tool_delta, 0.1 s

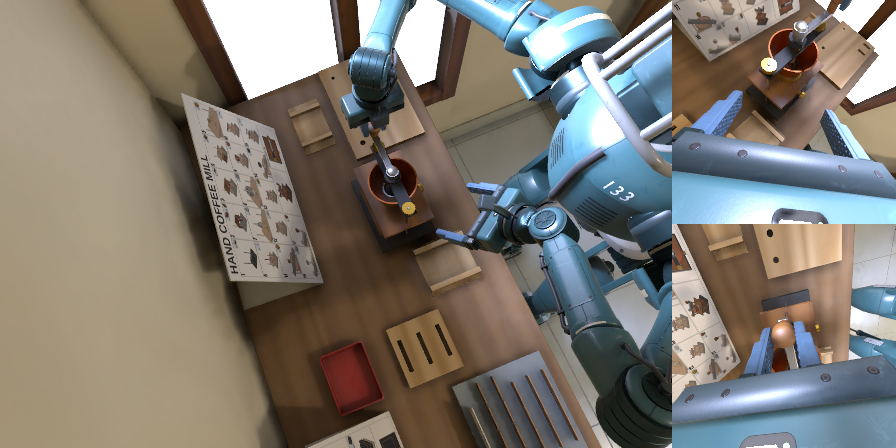R -13 1007 529, 0 100 0, 93 0 37, 27. L 145 1003 342, -60 68 42, 57 0 82, 100. Base. Camera 1241, -8 95 31, 100 9 0

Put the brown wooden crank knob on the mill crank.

R500499498500500500491 B500500500
